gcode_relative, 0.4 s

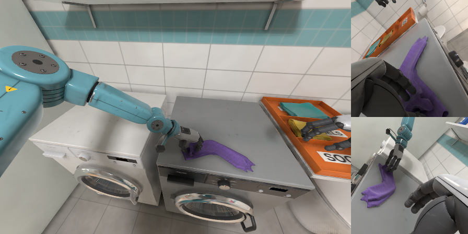R 473 -405 165, 8 24 -97, 30 92 26, 52, tips 15 13 124, 21 81 125, 4 81 125. L 481 -12 29, 5 -16 -99, -27 95 -16, 34, tips 15 -21 125, 21 -72 126, 4 -70 125. Base. Head 9 40. Camera 174 13 467, 76 11 -65, 15 -99 0

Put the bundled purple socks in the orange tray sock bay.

T1 G91 G1 X0.0 Y0.0 Z0.0 A0.0 B0.0 C0.0 S52.0
T2 G91 G1 X-2.9 Y8.7 Z-1.0 A4.0 B1.0 C0.9 S42.0
T2 M100 (thumb) 0.1 -1.0 -0.3
T2 M100 (middle) -0.1 -1.9 0.1
